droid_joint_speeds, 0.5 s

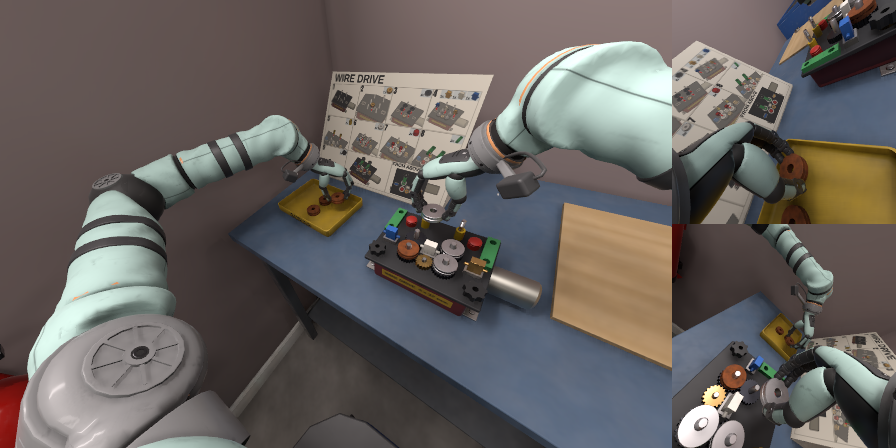R joints 104 33 -59 89 116 -81 24, 498 102 146, -1 -1 -100, 21 98 -1, 29, tips 13 17 104, 21 59 105, 5 60 105. L joints 63 88 -46 95 127 -65 -9, 560 351 51, 0 -1 -100, -71 70 0, 29, tips 13 -17 105, 21 -59 105, 5 -59 105. Torso joints 159. Base. Camera 192 53 414, 54 47 -70, 55 -83 -13

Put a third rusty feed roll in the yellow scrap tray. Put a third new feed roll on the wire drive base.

[-0.05, -0.12, -0.02, -0.04, -0.08, 0.05, -0.09, 0.82, 0.000, 0.000, 0.000, 0.000, 0.000, 0.000, 0.000, 0.000, 0.000, 0.00, 0.00, 0.00, 0.00, 0.00, 0.00, 0.00, 0.82, 0.000, 0.000, 0.000, 0.000, 0.000, 0.000, 0.000, 0.000, 0.000, 0.000, 0.000, 0.000, 0.000]
